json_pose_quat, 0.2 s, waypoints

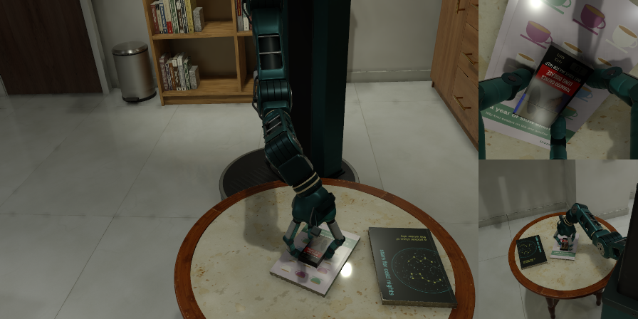R 392 501 485, 0 0 -100, 29 -96 0, 62, tips 0 -39 152, 34 20 152, -34 20 152. Camera 938 1012 1171, -50 -70 -52, -79 61 -7
{"arm": {"position": [0.392, 0.501, 0.485], "rotation": [0.000, -0.990, -0.144, 0.000], "gripper": 0.062, "thumb": [0.000, -0.039, 0.152], "index": [0.034, 0.020, 0.152], "middle": [-0.034, 0.020, 0.152]}}

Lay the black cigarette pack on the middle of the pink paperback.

{"arm": {"position": [0.392, 0.501, 0.484], "rotation": [0.001, -0.989, -0.151, -0.001], "gripper": 0.060, "thumb": [0.000, -0.039, 0.151], "index": [0.033, 0.020, 0.152], "middle": [-0.034, 0.018, 0.152]}}
